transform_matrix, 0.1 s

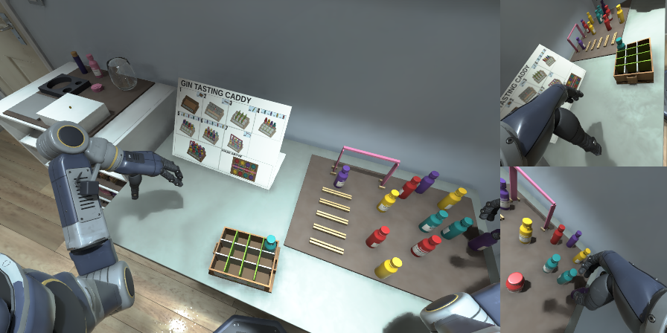R 438 -570 157, -1 1 -100, 100 -10 -1, 37, tips 14 21 124, 24 73 125, 6 73 126, -10 40 66, -21 39 60. L 428 299 183, 0 0 -100, -50 87 0, 96, tips 15 12 123, 21 -106 124, 4 -106 125, -13 -107 122, -28 -104 102. Base. Camera 109 8 711, 63 8 -78, 12 -99 0
right matrix: 0.097 0.995 -0.005 0.438 0.995 -0.097 0.008 -0.570 0.007 -0.006 -1.000 0.157; gripper: 0.037; thumb: 0.014 0.021 0.124; index: 0.024 0.073 0.125; middle: 0.006 0.073 0.126; ring: -0.010 0.040 0.066; little: -0.021 0.039 0.060
left matrix: -0.867 -0.498 -0.002 0.428 -0.498 0.867 0.000 0.299 0.001 0.001 -1.000 0.183; gripper: 0.096; thumb: 0.015 0.012 0.123; index: 0.021 -0.106 0.124; middle: 0.004 -0.106 0.125; ring: -0.013 -0.107 0.122; little: -0.028 -0.104 0.102
base: 0.000 0.000 0.000

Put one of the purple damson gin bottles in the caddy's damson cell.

right matrix: 0.166 0.986 0.004 0.445 0.986 -0.166 0.001 -0.611 0.001 0.004 -1.000 0.153; index: 0.024 0.072 0.125; ring: -0.010 0.040 0.065; little: -0.021 0.039 0.059
left matrix: -0.867 -0.498 -0.001 0.428 -0.498 0.867 0.000 0.299 0.001 0.001 -1.000 0.183
